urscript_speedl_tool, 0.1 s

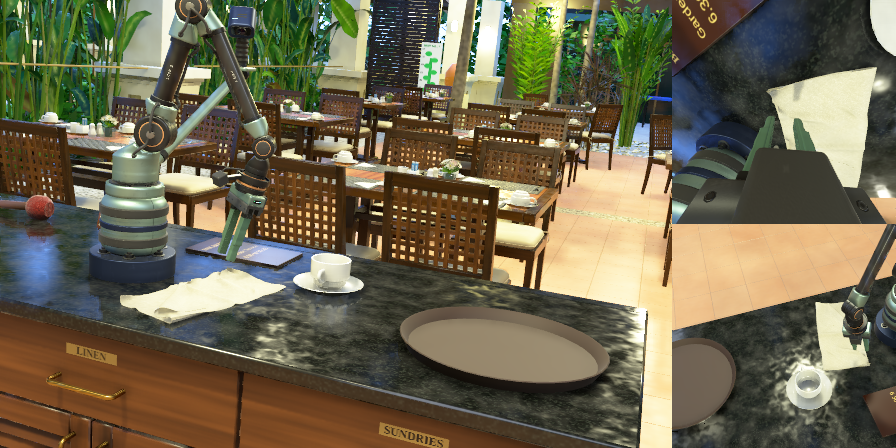R -192 431 1612, -27 96 1, 58 17 -80, 27. Camera 492, 2 21 98, 100 -8 0

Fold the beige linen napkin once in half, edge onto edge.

speedl(in_tool([-0.035, 0.064, -0.016, -0.01, 0.16, 0.65]), a=5)
rq_move(168)
